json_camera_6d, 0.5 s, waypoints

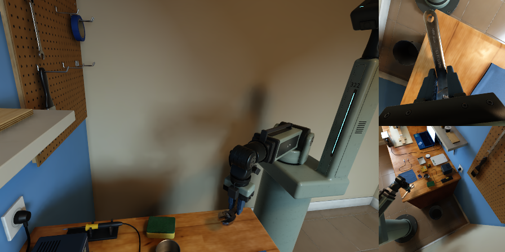R 171 301 707, -1 92 40, 73 28 -63, 23. Camera 577, 8 -94 -33
{"arm": {"position": [0.171, 0.301, 0.707], "rotation": [0.686, -0.282, 0.671, 0.727, 0.279, -0.627], "gripper": 0.023}}

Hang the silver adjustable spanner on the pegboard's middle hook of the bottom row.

{"arm": {"position": [0.084, 0.271, 0.666], "rotation": [0.849, 0.206, 0.486, 0.438, 0.239, -0.867], "gripper": 0.000}}
